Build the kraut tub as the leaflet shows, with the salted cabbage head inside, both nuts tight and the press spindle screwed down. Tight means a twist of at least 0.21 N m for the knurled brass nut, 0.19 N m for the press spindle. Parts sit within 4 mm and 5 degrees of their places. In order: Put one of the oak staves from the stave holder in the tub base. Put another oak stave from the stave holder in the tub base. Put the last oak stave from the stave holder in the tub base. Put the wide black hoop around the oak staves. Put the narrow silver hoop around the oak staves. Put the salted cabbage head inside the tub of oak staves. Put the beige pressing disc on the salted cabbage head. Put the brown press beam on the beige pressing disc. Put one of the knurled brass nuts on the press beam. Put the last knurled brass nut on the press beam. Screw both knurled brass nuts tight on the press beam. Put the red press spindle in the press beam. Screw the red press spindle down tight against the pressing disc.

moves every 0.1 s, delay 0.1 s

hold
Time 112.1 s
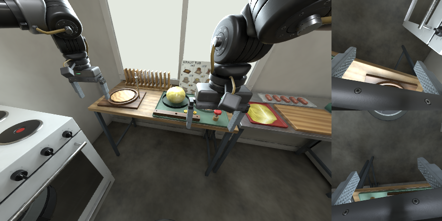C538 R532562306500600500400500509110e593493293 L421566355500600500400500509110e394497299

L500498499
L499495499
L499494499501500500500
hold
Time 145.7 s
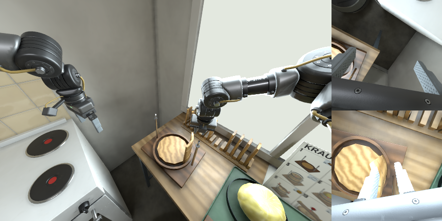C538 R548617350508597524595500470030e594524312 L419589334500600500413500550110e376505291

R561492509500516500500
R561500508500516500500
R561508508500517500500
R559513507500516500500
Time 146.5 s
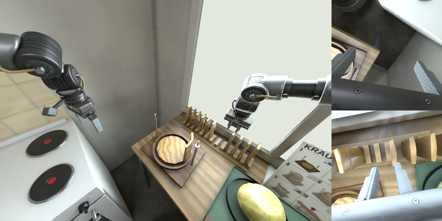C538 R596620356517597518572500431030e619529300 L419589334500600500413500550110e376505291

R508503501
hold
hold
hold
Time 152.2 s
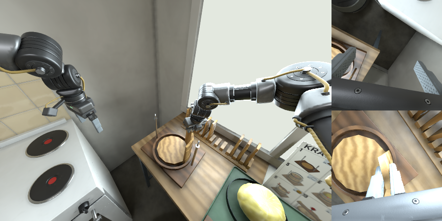C538 R536629361493597525595499531012e589534316 L419589334500600500413500550110e376505291

R499505499
R499504499
R500500500500500500500
hold
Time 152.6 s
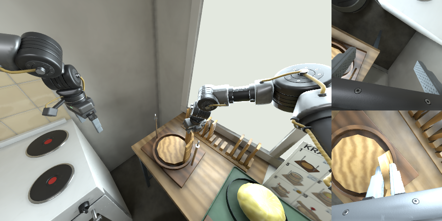C538 R536630362493597525595499531012e588535317 L419589334500600500413500550110e376505292

R500500500
hold
R500500499500500501500
hold
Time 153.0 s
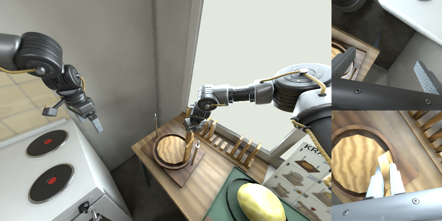C538 R536630361493597525595498531012e588535317 L419589334500600500413500550110e376505291

R499500500500500501515
R499500500499500501514
hold
hold
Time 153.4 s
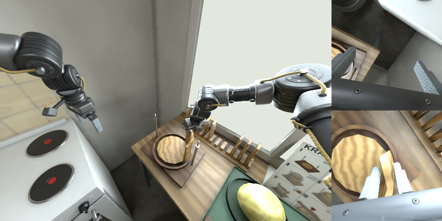C538 R536630361493597525595500531026e589535317 L419589334500600500413500550110e376505291

R501499500
R501493500
R501486499500500500504
R504478499500502500500
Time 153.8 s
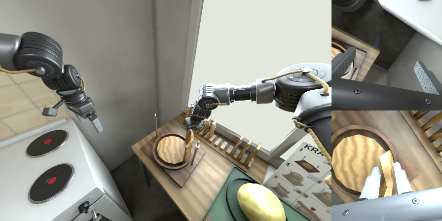C538 R536628361492597524595500531026e589535316 L419589334500600500413500550110e376505291

R511475498500505500500
R525477496500511500500
R539482494500517500500
R550484493500522500500
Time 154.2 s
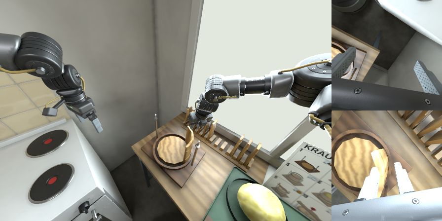C538 R544618360495597525598500519030e594528313 L419589334500600500413500550110e376505292

R556485492500525500500e534488481
R559489490500526500500e534491480
R559496489500526500500e534497480
R560503489499527500500
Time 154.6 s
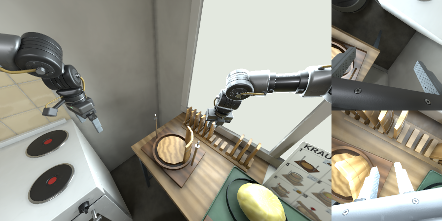C538 R568613356504596526599500483030e608524306 L419589334500600500413500550110e376505292

R559507489500526500500
R559512489500526500500
R556514490500525500500
R549514491500522500500e520511487
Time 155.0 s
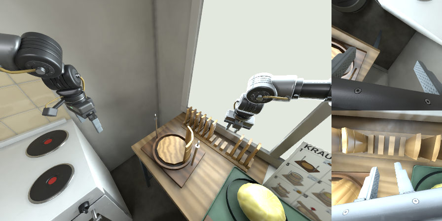C538 R593617352513597522585501447030e622527297 L419589334500600500413500550110e376505291

R539512492500518500500e515507489
R527509495500512500500
R515505497500507500500
R506502499
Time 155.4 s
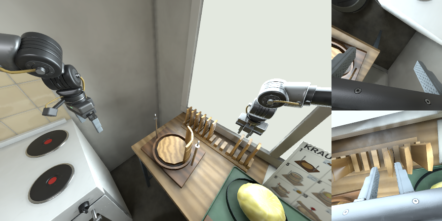C538 R608622349517597519570502429030e630531292 L419589334500600500413500550110e376505292

R502501500500501499500
R500500500
hold
hold
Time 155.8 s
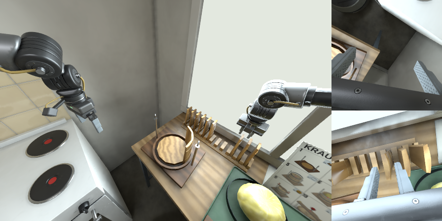C538 R609622349518597518569501427030e630532292 L419589334500600500413500550110e376505291

R500501500
R500505500
R500510500
R499517500
R499522500
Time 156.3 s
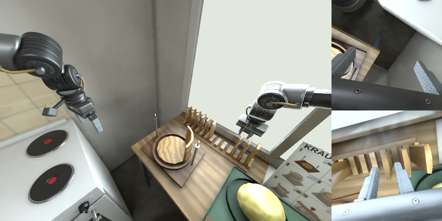C538 R609624349518597518569501427030e630533293 L419589334500600500413500550110e376505292

R499519500499500500500
R499514500499500500470
R499507500
R500502499
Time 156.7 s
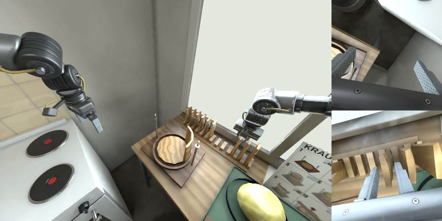C538 R608632349518597517569500427030e629538295 L419589334500600500413500550110e376505291

hold
hold
hold
R500498500
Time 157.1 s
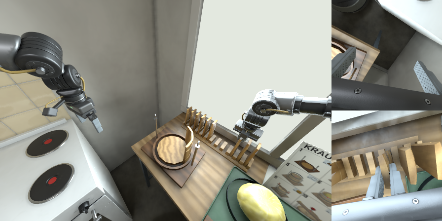C538 R608633349518597517569500427012e630538295 L419589334500600500413500550110e376505292

R500492500
R499485500
R498475498
R494469495
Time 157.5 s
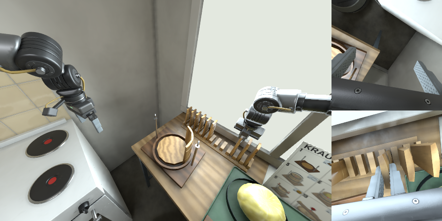C538 R608628349518597517569500427012e630536294 L419589334500600500413500550110e376505291

R484473486e499481494
R474483476e495483498
R465491472500498500500
R460494476500494500500e485487508
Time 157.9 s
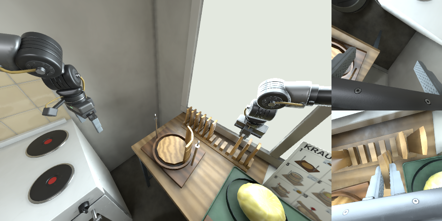C538 R600619342518597518569500428012e629529292 L419589334500600500413500550110e376505292

R460496494499486500500e480488513
R462497515499477500500e478494516
R461499533500469500500e477500518
R460500542500464500500e477502518
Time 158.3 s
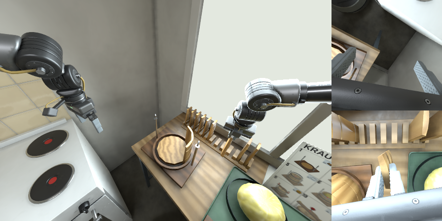C538 R584617342514597522585500447012e622525297 L419589334500600500413500550110e376505292

R460499547500461501500e474504519
R459497549501460501500e472504519
R459497549501459501500e468505520
R460498549501459500500e464506520
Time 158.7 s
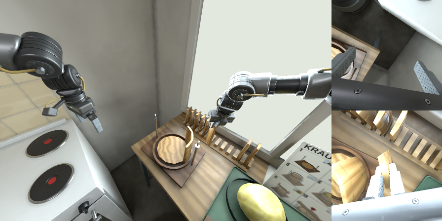C538 R569617359501597525600500494012e610526305 L419589334500600500413500550110e376505291

R461499548501460500500e458508521
R461499545501461500500e452508520
R463499537501466501500e453509517
R464501526501471501500e456508513
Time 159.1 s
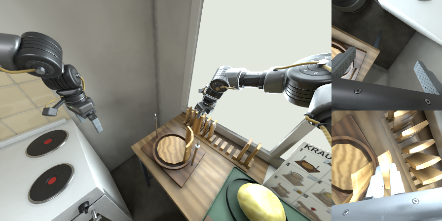C538 R550616381486597520583501556012e592529314 L419589334500600500413500550110e376505291

R467503505501481500500e472504507
R470505488501490500500
R474508478
R479509477
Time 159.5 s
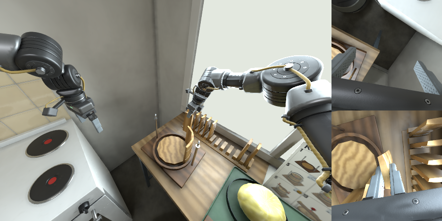C538 R536618382481597517567500574012e580531317 L419589334500600500413500550110e376505291

R484509482
R489509488
R494505493
hold
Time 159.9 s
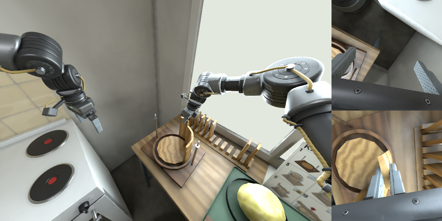C538 R530622375481597517567500574012e580532317 L419589334500600500413500550110e376505291

hold
R501500500
hold
R500501498
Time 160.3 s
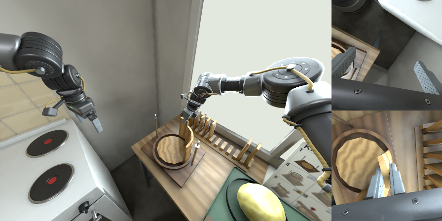C538 R529622375481597517567501574012e580532318 L419589334500600500413500550110e376505292

R501502496
R502503495
R502504497
R501505499
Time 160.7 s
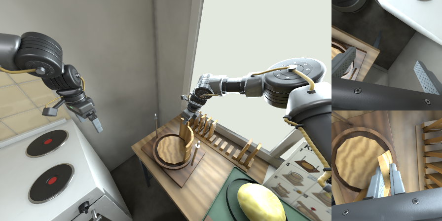C538 R530623373481597517567501574012e581532317 L419589334500600500413500550110e376505291

R500505500
R499505500
R499506499
R499506498
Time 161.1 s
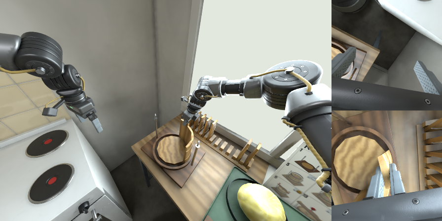C538 R530626373481597517567501574012e582534318 L419589334500600500413500550110e376505291

R500505499
R500505499
R500505500
R500505499
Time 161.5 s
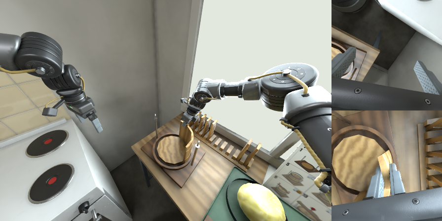C538 R530628373481597517567500574012e581535318 L419589334500600500413500550110e376505291

R500505499
R500504499
hold
hold
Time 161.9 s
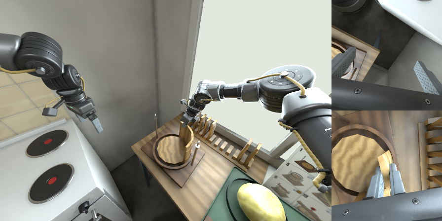C538 R530630373481597517567500574012e581537319 L419589334500600500413500550110e376505292

R499501500500500500514
hold
R500501500
hold
hold
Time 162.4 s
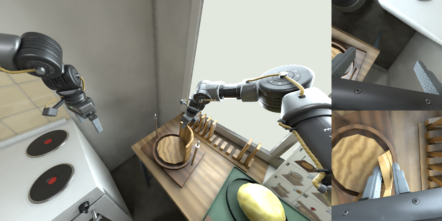C538 R530630373481597517567500574022e581537319 L419589334500600500413500550110e376505292

hold
R500498499
R500492500
R501485500500500500504
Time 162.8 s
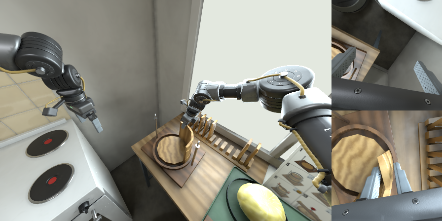C538 R530630373481597517567500574026e581537319 L419589334500600500413500550110e376505291

R505478498500503500500
R513475495500507500500
R527479490500514500500
R541483485500522500500
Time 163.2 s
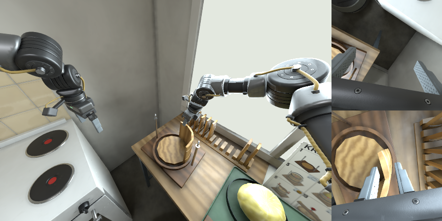C538 R532622372482597518570500571030e584531317 L419589334500600500413500550110e376505291

R551485482500528500500e541485482
R556485481500531500500
R558489479499532500500
R558493479499532500500
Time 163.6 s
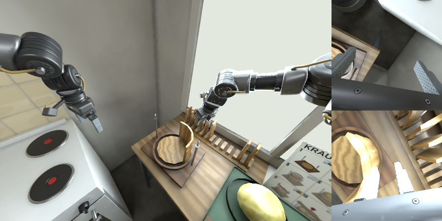C538 R552615365490597524592500539030e601525309 L419589334500600500413500550110e376505291

R559498479500533500500
R560503478500533499500e534500478
R560507478499533499500e530502479
R558509478499532500500e529506479
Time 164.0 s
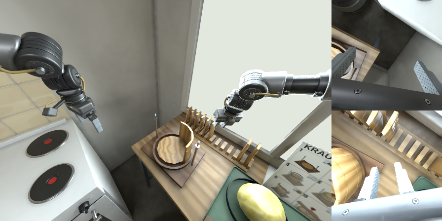C538 R577614356502597526600500492030e618525299 L419589334500600500413500550110e376505291

R557512477499532500500e528509479
R556512478500531499500e526509479
R550512480500527499500e522508481
R541511484500522500500
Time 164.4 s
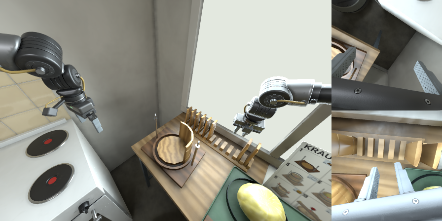C538 R602618347513597522585500447030e631528290 L419589334500600500413500550110e376505291

R527508489500516500500
R516505493499510499500
R506502497
hold
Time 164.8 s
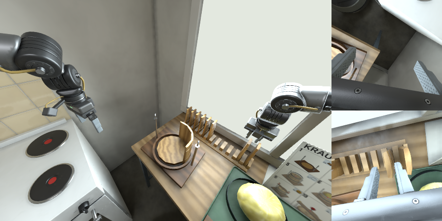C538 R615622342518597518569500428030e636531285 L419589334500600500413500550110e376505292

R500500500
hold
R501501500
R500505500
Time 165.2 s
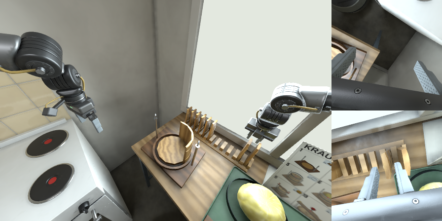C538 R615622341519597517569500427030e636531285 L419589334500600500413500550110e376505291

R500511500501500500500
R500517501
R500521501
R500519500
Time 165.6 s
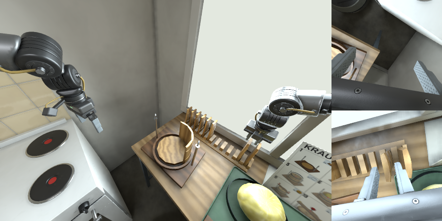C538 R616627341519597518569500427030e636534286 L419589334500600500413500550110e376505292

R499513500500500500470
R500506500
hold
hold
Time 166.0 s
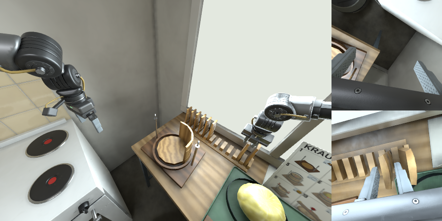C538 R615633342519597518569500427022e636537288 L419589334500600500413500550110e376505291

hold
hold
R499498500
R499492500
R499483499
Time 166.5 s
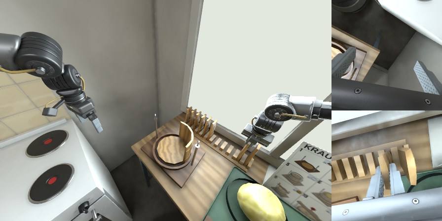C538 R615632342519597518569500427012e636537288 L419589334500600500413500550110e376505291

R497470497e500481493
R492463493e500477491
R480464483e498476492
R470469473e496477494
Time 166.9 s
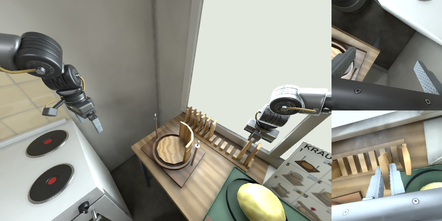C538 R614622340519597518569500427012e636531285 L419589334500600500413500550110e376505291

R464472472500498500500e490475498
R463475479499494500500e484469501
R465480501499485500500e480474507
R466485523499476500500e479485513
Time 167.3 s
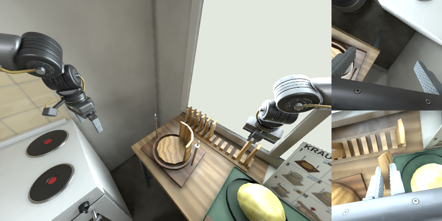C538 R600609330518596519571501430012e632520284 L419589334500600500413500550110e376505292

R465489542500469501500
R464490551500466501500
R462489552501463500500
R460489550501462500500
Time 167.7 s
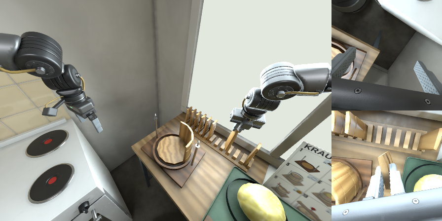C538 R585604345509597524594500465012e623516291 L419589334500600500413500550110e376505291

R457489546501462500500
R453488543501461500500
R449489539501461500500
R447489533500462501500
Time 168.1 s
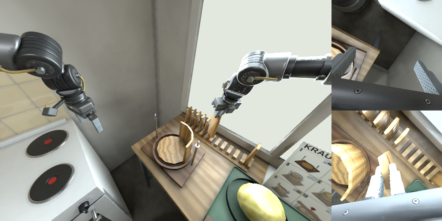C538 R567599365495597525598500521012e609516301 L419589334500600500413500550110e376505292

R444489528500461501500
R442489524501462500500
R441489520501463500500
R442490517501464500500
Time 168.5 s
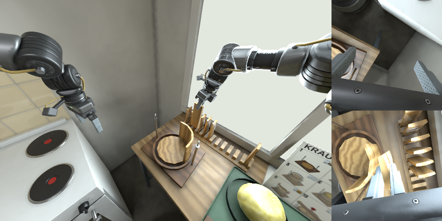C538 R543595377482597517571501570012e587516310 L419589334500600500413500550110e376505291

R447495515501467500500
R455504513501472501500
R470521509501481501500
R484536504501490500500
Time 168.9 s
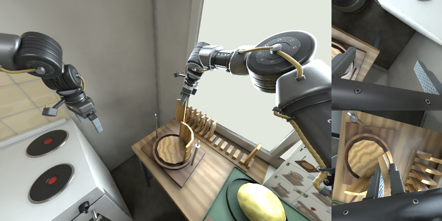C538 R521593384475597507530501595012e561521315 L419589334500600500413500550110e376505291

R495546500500496500500
R500546497
R501541492
R500532489
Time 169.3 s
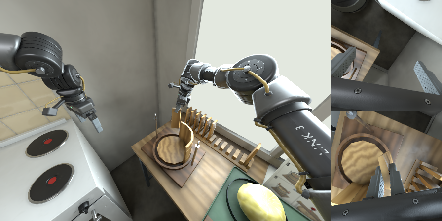C538 R516611384475597505521501598012e557532318 L419589334500600500413500550110e376505291

R501523492
R501515496
R501508498
hold
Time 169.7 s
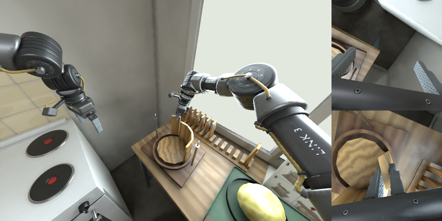C538 R516621381475597505521501598012e561536320 L419589334500600500413500550110e376505291

hold
hold
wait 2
R502501498
R503502497
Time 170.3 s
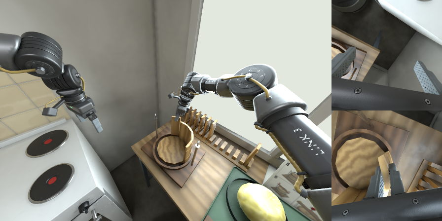C538 R517622381475597505521501598012e561537320 L419589334500600500413500550110e376505291

R502503497
R500504498
R500506499
R500506500
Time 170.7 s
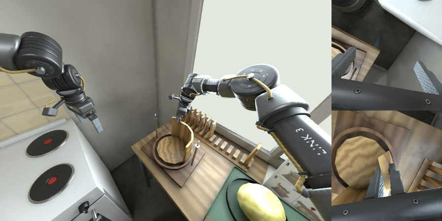C538 R517624380475597505521501598012e563537320 L419589334500600500413500550110e376505291

R500506499
R500505499
R500505499
R500505499
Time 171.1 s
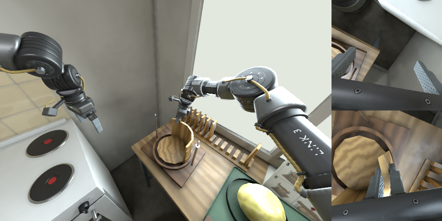C538 R517627380475597505521500598012e563538320 L419589334500600500413500550110e376505291

R500506499
R500505499
R500505499
R500504498
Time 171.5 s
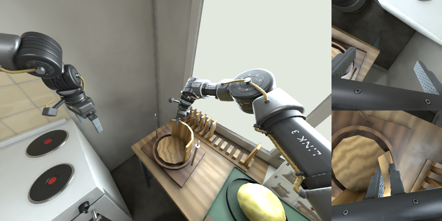C538 R517629380475597505521500598012e563540320 L419589334500600500413500550110e376505291

hold
R500501499
hold
hold
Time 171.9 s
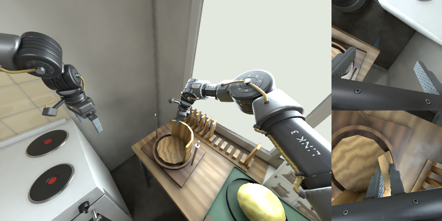C538 R517630380475597506521500598012e563541321 L419589334500600500413500550110e376505292

R500501499499500500515
R500501499499500500514
hold
hold
hold
